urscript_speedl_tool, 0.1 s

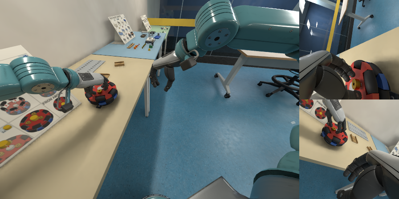R 44 230 311, 0 100 1, -74 0 68, 31, tips 15 24 124, 24 70 125, 6 70 125. L -233 289 360, -24 86 45, -74 14 -66, 31, tips 15 -24 125, 24 -70 126, 6 -70 125. Base. Head -23 44. Camera 382, 0 70 72, 100 0 0

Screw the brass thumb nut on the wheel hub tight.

speedl(in_tool([0.000, 0.000, 0.000, 0.00, 0.00, 0.00]), a=5) # right
rq_move(173) # right
set_thumb([0.000, 0.000, 0.000]) # right
set_index([0.000, 0.000, 0.000]) # right
set_middle([0.000, 0.000, 0.000]) # right
speedl(in_tool([-0.006, -0.001, -0.011, 0.00, 0.00, 0.00]), a=5) # left
rq_move(172) # left
set_thumb([0.000, 0.000, 0.000]) # left
set_index([0.000, 0.000, 0.000]) # left
set_middle([0.000, 0.000, 0.000]) # left
set_base([0.000, 0.000, 0.00])
set_head([0.00, 0.00])
